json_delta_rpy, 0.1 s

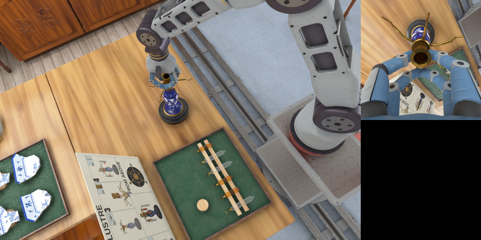R 595 -395 254, 0 0 -100, -81 59 0, 20, tips 18 -18 146, 18 18 146, -18 5 141, -18 -5 142. Base. Camera 755 135 1037, -15 -42 -89, -87 48 -8

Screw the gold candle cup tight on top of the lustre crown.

{"arm": {"position": {"x": 0.1, "y": 0.5, "z": 0.1}, "thumb": {"thumb_x": 0.1, "thumb_y": -11.0, "thumb_z": 4.0}, "index": {"index_x": 1.0, "index_y": 17.3, "index_z": 6.1}, "middle": {"middle_x": 0.0, "middle_y": 10.3, "middle_z": 4.3}, "ring": {"ring_x": 0.0, "ring_y": -10.2, "ring_z": 4.4}}}
